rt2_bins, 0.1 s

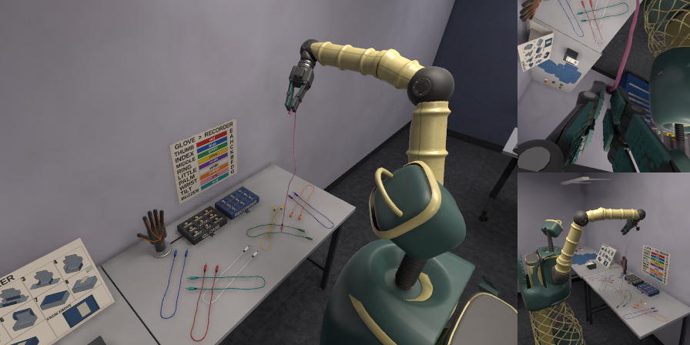R 664 -278 714, -23 68 -69, -95 -32 0, 11. Base. Camera -9 565 1152, 58 -58 -58, -70 -72 3

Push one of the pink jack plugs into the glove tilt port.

0 128 128 135 125 128 130 254 128 128 128
